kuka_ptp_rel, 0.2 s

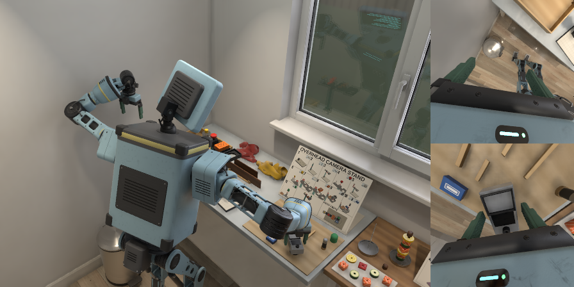R joints 109 116 -117 114 78 -63 -31, 199 -589 62, 0 0 -100, 53 -85 0, 78. L joints 160 82 -106 119 -68 115 -139, 333 420 405, 0 1 -100, 1 -100 -1, 110. Torso joints 449. Base. Camera -996 -820 1370, 73 40 -55, 48 -88 0

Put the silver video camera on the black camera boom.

R: PTP_REL {A1 -0.01, A2 0.07, A3 0.17, A4 0.05, A5 0.05, A6 -0.13, A7 -0.04}
R: GRIP(38.0)
